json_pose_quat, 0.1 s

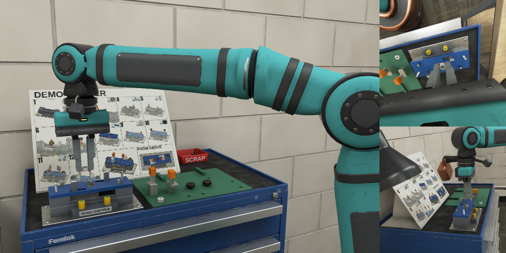R 572 370 108, 0 -1 -100, 19 98 -1, 15. Camera -133 594 323, 79 -58 -18, -59 -81 1
{"arm": {"position": [0.572, 0.370, 0.108], "rotation": [0.001, -0.095, -0.995, 0.003], "gripper": 0.015}}

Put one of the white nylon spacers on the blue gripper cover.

{"arm": {"position": [0.588, 0.421, 0.100], "rotation": [0.001, -0.095, -0.995, 0.000], "gripper": 0.000}}
